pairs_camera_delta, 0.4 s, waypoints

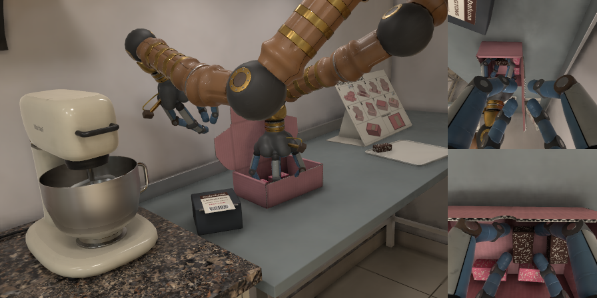R 168 115 1249, 8 96 27, -98 4 17, 63, tips 0 -41 179, 41 0 179, 0 42 179, -40 0 179. L -57 -77 1158, 53 65 54, -85 40 35, 32, tips 0 26 179, 25 0 179, 0 -26 179, -25 0 179. Base. Camera 1351, -8 -96 -27

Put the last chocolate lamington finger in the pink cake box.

R: position x=-1 y=-19 z=-4 grip=-2 thumb thumb_x=+0 thumb_y=+1 thumb_z=+0 index index_x=+0 index_y=+0 index_z=+0 middle middle_x=+0 middle_y=-1 middle_z=+0 ring ring_x=+1 ring_y=+0 ring_z=+0 | L: position x=+0 y=+0 z=+0 grip=-1 thumb thumb_x=+0 thumb_y=+0 thumb_z=+0 index index_x=+0 index_y=+0 index_z=+0 middle middle_x=+0 middle_y=+0 middle_z=+0 ring ring_x=+0 ring_y=+0 ring_z=+0 | base forward=+0 left=+0 turn_left=+0.0
